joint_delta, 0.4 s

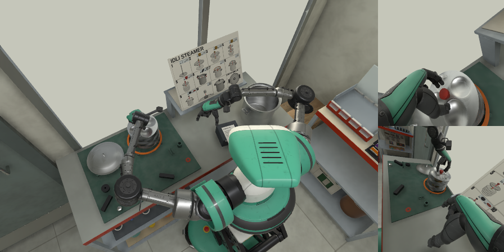R joints 102 55 -82 121 94 -59 30, 428 -39 214, -18 19 -97, 73 68 0, 60, tips 16 -4 125, 15 98 126, 6 43 74, -10 40 66, -22 39 60. L joints 119 55 -111 95 75 -58 47, 615 255 175, 1 0 -100, -100 -1 -1, 48, tips 15 -15 124, 24 -78 125, 6 -79 125, -10 -40 66, -22 -39 59. Torso joints 232. Base. Camera -119 395 1252, 46 -27 -84, -51 -86 0

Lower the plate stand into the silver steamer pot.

R500500500500500500500499t500500500m500500500r500500500l500500500 L498496501501501496504499t500500500i500499500m500500500r500500500l500501500 B500500500
